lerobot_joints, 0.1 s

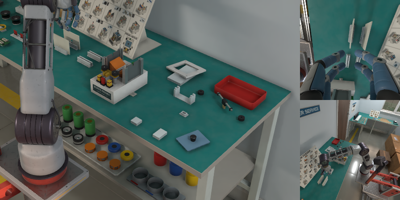R joints -38 25 79 0 76 30, 781 358 153, 0 -1 -100, 99 14 0, 23, tips 18 -19 147, 18 19 147, -18 19 147, -18 -20 147. Torso joints 156. Base. Camera -389 -1053 1100, 62 51 -59, 64 -76 2
{"j1.pos": -37.8, "j2.pos": 24.6, "j3.pos": 79.1, "j4.pos": -0.4, "j5.pos": 76.4, "j6.pos": 29.6, "grip.pos": 18, "thumb_x.pos": 18.3, "thumb_y.pos": -19.4, "thumb_z.pos": 146.7, "index_x.pos": 18.4, "index_y.pos": 19.5, "index_z.pos": 146.6, "middle_x.pos": -18.4, "middle_y.pos": 19.5, "middle_z.pos": 146.5, "ring_x.pos": -18.4, "ring_y.pos": -19.8, "ring_z.pos": 146.5, "t1.pos": 155.5, "forward.pos": 0.0, "left.pos": 0.0, "turn_left.pos": 0.0}

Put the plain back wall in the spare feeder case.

{"j1.pos": -40.9, "j2.pos": 29.1, "j3.pos": 75.1, "j4.pos": 0.0, "j5.pos": 75.6, "j6.pos": 39.7, "grip.pos": 18, "thumb_x.pos": 18.3, "thumb_y.pos": -18.7, "thumb_z.pos": 146.7, "index_x.pos": 18.4, "index_y.pos": 18.7, "index_z.pos": 146.5, "middle_x.pos": -18.4, "middle_y.pos": 18.7, "middle_z.pos": 146.5, "ring_x.pos": -18.4, "ring_y.pos": -19.1, "ring_z.pos": 146.6, "t1.pos": 155.5, "forward.pos": 0.0, "left.pos": 0.1, "turn_left.pos": 0.0}
